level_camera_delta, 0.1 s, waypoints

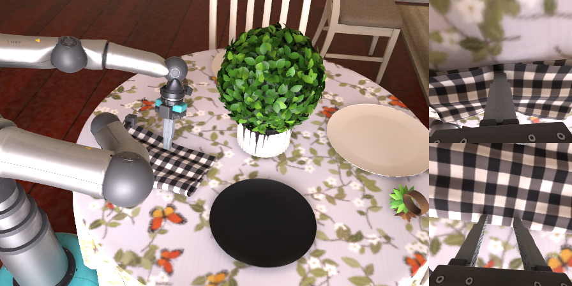R -217 805 706, 11 97 23, 91 0 -41, 46. L -139 805 825, -14 94 -31, 91 0 -41, 0. Camera 821, 0 69 72, 100 0 0

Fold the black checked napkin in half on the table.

R497500494500499501500 L500503501501500500501
